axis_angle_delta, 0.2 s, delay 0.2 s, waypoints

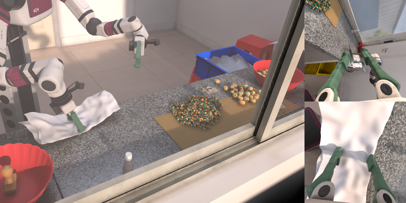R 432 -377 769, 21 25 -95, 78 -62 1, 68. L 575 -59 899, 22 -95 -21, 5 -20 98, 30. Camera 845 -1125 1433, -15 82 -56, 97 23 8

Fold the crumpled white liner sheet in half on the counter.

right position: -0.4 0.4 -0.2; rotation: 0.44 0.87 -0.22 0.3
left position: 0.1 -0.1 0.0
